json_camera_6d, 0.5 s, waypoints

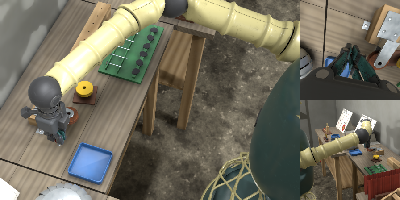R -284 110 1368, -4 56 83, 34 -77 54, 5. Camera 1277, 4 -56 -83
{"arm": {"position": [-0.284, 0.110, 1.368], "rotation": [-0.939, -0.306, 0.158, 0.342, -0.771, 0.538], "gripper": 0.005}}

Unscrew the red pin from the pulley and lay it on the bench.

{"arm": {"position": [-0.284, 0.119, 1.378], "rotation": [-0.943, -0.296, 0.151, 0.329, -0.774, 0.540], "gripper": 0.000}}
